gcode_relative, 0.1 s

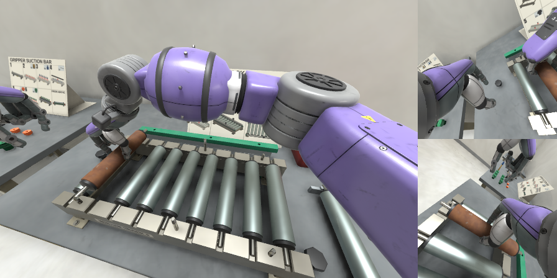R 470 246 934, 0 0 -100, 22 98 0, 20, tips 15 22 124, 14 69 125, 7 44 63, -10 42 56. L 459 405 1012, 0 0 -100, -100 0 0, 26, tips 15 -18 124, 15 -76 125, 7 -43 74, -10 -40 66. Base. Head 0 39. Camera 203 0 1202, 78 0 -63, 0 -100 0

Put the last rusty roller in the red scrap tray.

T1 G91 G1 X-1.0 Y0.1 Z6.0 A0.0 B0.0 C0.0 S5.4
T2 G91 G1 X0.0 Y0.0 Z0.0 A0.0 B0.0 C0.0 S26.4
